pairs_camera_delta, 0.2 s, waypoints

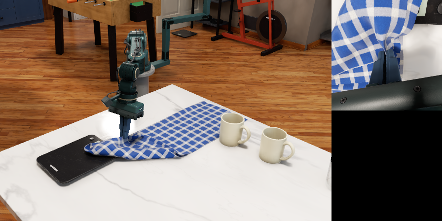R -141 80 1228, -11 93 34, -86 -26 43, 2. Camera 1613, 2 -88 -48

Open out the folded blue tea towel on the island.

position x=+2 y=-18 z=-16 rotation rx=-0.3 ry=+0.5 rz=+0.1 grip=-2
